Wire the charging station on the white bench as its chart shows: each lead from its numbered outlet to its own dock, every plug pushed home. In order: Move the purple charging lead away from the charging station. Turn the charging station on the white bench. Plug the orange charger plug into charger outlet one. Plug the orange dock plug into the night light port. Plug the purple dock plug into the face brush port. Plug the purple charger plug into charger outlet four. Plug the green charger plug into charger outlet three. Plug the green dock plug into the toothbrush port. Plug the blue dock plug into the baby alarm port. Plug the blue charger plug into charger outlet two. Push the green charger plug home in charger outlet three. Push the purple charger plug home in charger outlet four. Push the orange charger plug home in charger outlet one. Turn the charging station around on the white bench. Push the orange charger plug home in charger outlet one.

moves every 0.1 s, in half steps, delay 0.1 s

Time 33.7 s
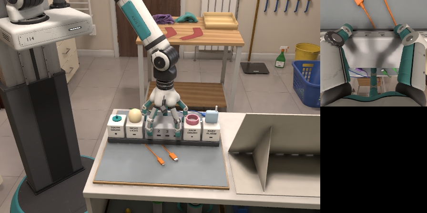C531 R504659479500600500447500585116t500417646i577475646m546564646r478530647l431477646e443521512

Rr503496500
Rr503496500
Rr503496500
Rr503496500
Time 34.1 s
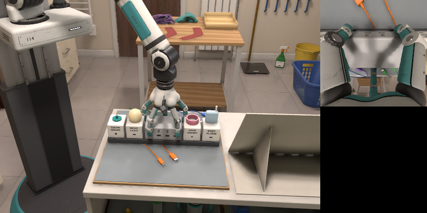C531 R504659479500600500447500585113t500417646i577475646m546564646r481526647l431477646e443521512

Rr503496500
Rt500508501i498501501m498498501r501499500l503501501
Rt500525501i477508503m486481502r511485491l522507501
Rt500539499i456514499m473463498r520472478l542514495
Rt500546495i443519492m464450490r526464465l555518486
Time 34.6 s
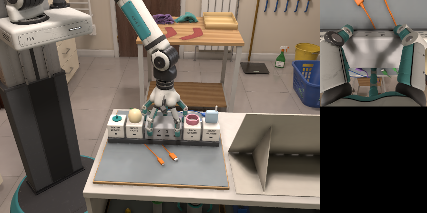C531 R504659479500600500447500585107t500421647i575475647m545563647r483523647l432478647e442521512

R492492505i448520492m464449489r526463465l555517486
R491486507i451522493
R493476508t500541496i453523492m464449489
R494466506i453525492m464452490
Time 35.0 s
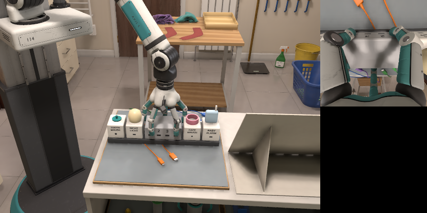C531 R504659479499600500447499585103t500426646i568474648m545562647r484524647l433480647e442521512

R497454501t500541496i450521491m465452490r525464467l554515487
R500444496
R500452496497500498500
R498454499
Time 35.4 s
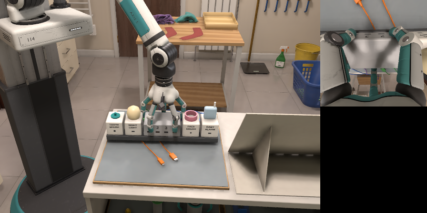C531 R503655480500600501447499585102t500429646i562472648m547560647r483525647l433480647e441517513

hold
hold
hold
R504482498496500500500
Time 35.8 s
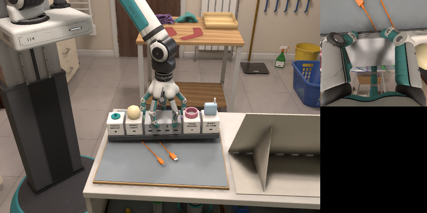C531 R503652480500600501447499585101t500433647i551466648m548559647r482527648l432483647e440515513

R509484496494500499500
R507488497
R501490498
R498492499
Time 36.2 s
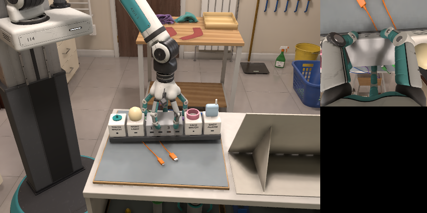C531 R504653479500600500447500585101t500433647i551466648m548559647r482527648l432483647e441517513

R497492501
R496492502496500500500
R495492501
hold
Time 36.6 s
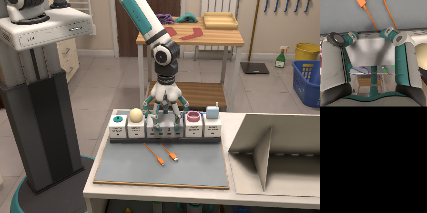C531 R505655479499600499447501585101t500433647i551466648m548559647r482527648l432483647e442518513

R494486499
hold
hold
R493490500
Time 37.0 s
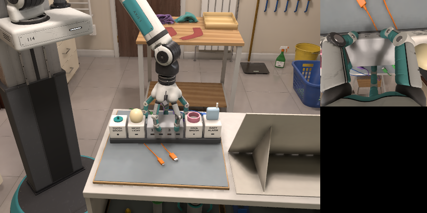C531 R505655479498600498447501585101t500433647i551466648m548559647r482527648l431483647e442519513

R494492499
R494496499
R492498498
hold
R491498499500500496500
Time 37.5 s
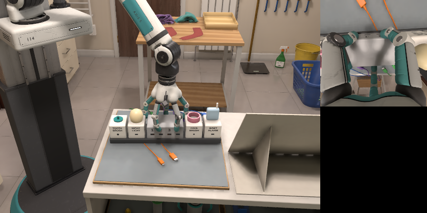C531 R505656479498600498447501585101t500433647i551466648m548559647r482527648l431483647e442519513

hold
hold
hold
R491500499
R491504499
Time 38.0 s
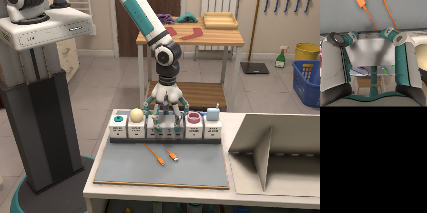C531 R505656479498600498447501585101t500433647i551466648m547559647r482527648l431483647e442520513

R491508499
R491512499
R491516499
R491518499
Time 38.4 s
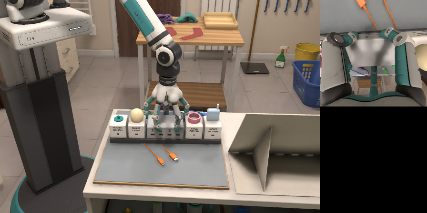C531 R505656479497600497447501585101t500433647i551466648m547559647r482528648l431483647e443521513

R491522499
R491528499
R491532499
R491534499
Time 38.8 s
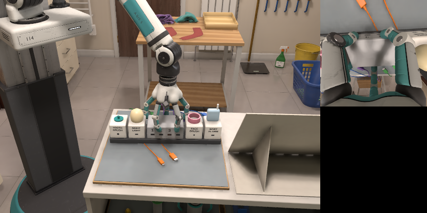C531 R505656479498600497447501585101t500434647i551467647m548560646r482528647l431484647e443521513

R491536499
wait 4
R490538501t500527498i476525497m467461496r524463473l548508492
R490542501t500522499i483522499m471467499r521467478l542507495
R490546501t500519499i487521500m474471500r519470481l537505496
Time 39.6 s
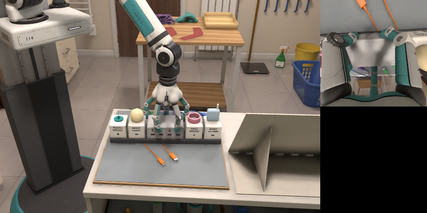C531 R506656479498600497447501585101t500434647i551467648m548560646r482528647l431484647e443522513

R490548501t500516500i491520501m476474501r518472484l534504498
R490550501t500514500i493519501m478476501r516473485l531503498
R490554501t500513500i494518501m479477501r515474486l529503498
R490556501t500512500i495517501m479478502r515475487l528502499
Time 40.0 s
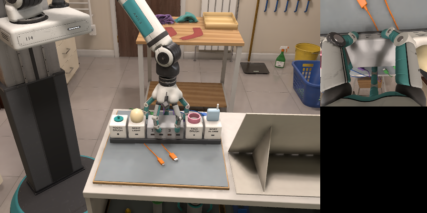C531 R506657479499600497447502585103t500434647i553468648m549561646r483529647l432485647e443522513

R488558500i495516501m480478502r514476488l526502499
R488556500t500511501i495516502m480479503r513476490l525502500
Ri495515501l524501500
Rm480479503r512477490
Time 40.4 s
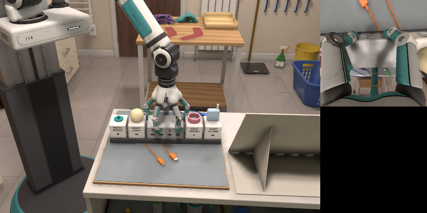C531 R506658479502600498447503585104t500433647i556469648m550562645r484529646l433485646e443522512

hold
Ri493513501l523501500
hold
Rt500510501i495512501m481480503r511478491l521500501
Rt500508501i498512501m483483503r510480493l518500501
R487546499t500507500i500511500m484484503r509482493l516499501
R487548499t500506501i501510501m485486503r508483494l515499501
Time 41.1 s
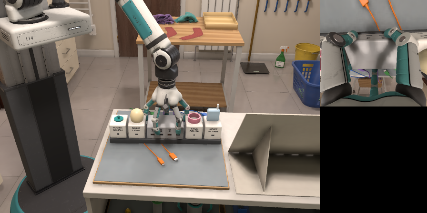C531 R506659479502600498446503584105t500431647i558470648m550563645r483529646l433484646e443523512

Rm486486503l514499501
R488536500t500506501i499508501m486487503r508484495
Ri499507501m487487503r508485495l513498501
hold
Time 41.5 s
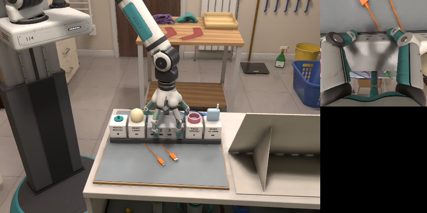C531 R506660479502600498446503584106t500430647i563473648m550563645r482528646l433484646e444524512

Rt500506500m487488503
Ri499507500l512498501
hold
Rt500509501i493508501m484483503r511482493l517500501
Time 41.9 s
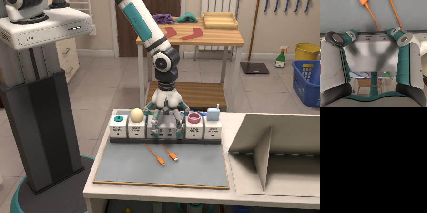C531 R506661479502600498446503584106t500430646i564473649m550563645r482528646l433484646e444524512

Rt500522500i475514499m474469501r519471483l534505498
Rt500536496i456520492m462453493r526461469l551510489
Rt500537495i454520491m461452492r527460468l553511488
Rm461452492
Rl553510488
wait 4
R488520500
R486512501
R487504502
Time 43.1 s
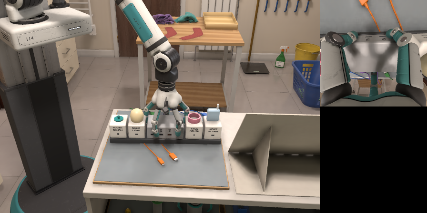C531 R506661479501600498446502584104t500432646i561473648m549562645r482528646l434485646e444524512

R487494502
R487486502
R488478500
R490468501
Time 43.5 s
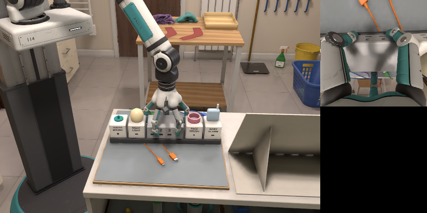C531 R506661479501600498446502584103t500432646i560473649m548562646r482527647l433484646e443523512

R492460502
R496454502
R496458502
R496468502
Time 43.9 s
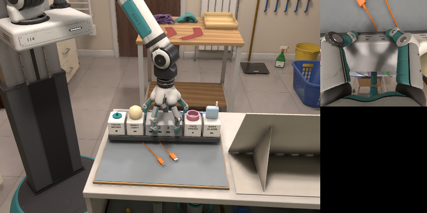C531 R505657479501600499447501585103t500432646i560473649m548562646r481527647l433484646e442519513

hold
hold
hold
hold
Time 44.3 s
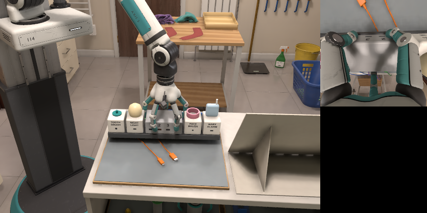C531 R505656479501600499447501585103t500432646i560473649m548562646r481527647l433484646e441518513

R496476495497508501500
R495472488497516501500
R495468481497526501500
R493470480497532501500
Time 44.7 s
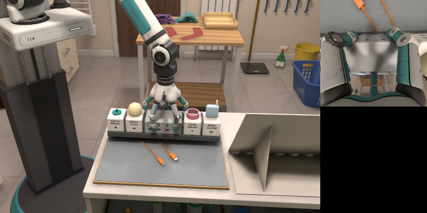C531 R505655478500600499452501588103t500432646i560473649m548562646r481527647l433484646e441518513

R494476478497536501500
R495480476497536501500
R495480476497536501500
R494480478497536501500
